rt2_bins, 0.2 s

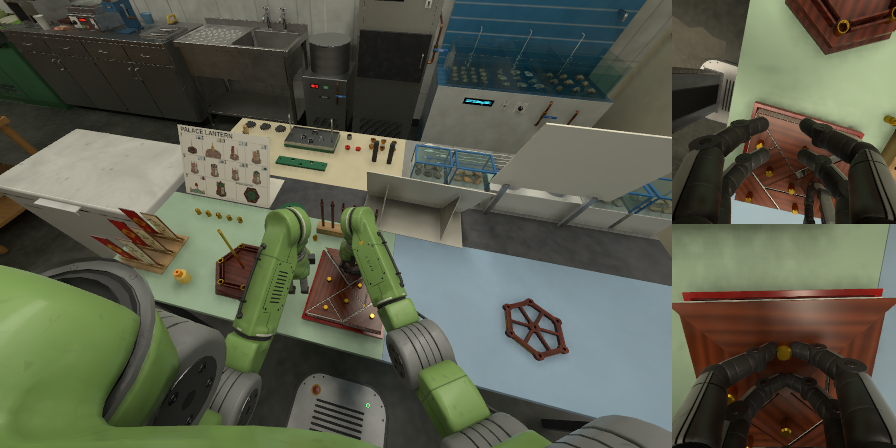R 483 50 930, 1 -1 -100, 1 -100 1, 8, tips 19 -12 145, 18 12 145, -18 6 145, -18 -3 146. L 362 188 1018, -1 2 -100, 96 27 0, 30, tips 18 23 147, 18 -23 146, -18 -23 147, -18 23 147. Base. Camera 105 19 1659, 59 14 -79, 24 -97 0

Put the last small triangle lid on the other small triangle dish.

0 129 130 126 128 128 128 255 128 128 128 128 128 128 128 128 128 128 128 128 128 128 128 128 128 128 195 128 128 128 128 128 128 128 128 128 128 128 128 128 128 128
